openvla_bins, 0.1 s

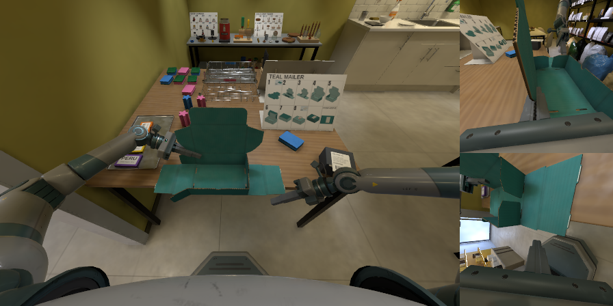R 180 196 619, -72 43 54, 69 47 55, 0. L -144 9 713, 91 31 29, -1 70 -72, 3. Base. Head 0 50. Camera 1401, 0 -64 -77

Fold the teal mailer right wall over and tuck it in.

137 132 134 128 128 128 0 128 128 128 128 128 128 3 128 128 128 128 128
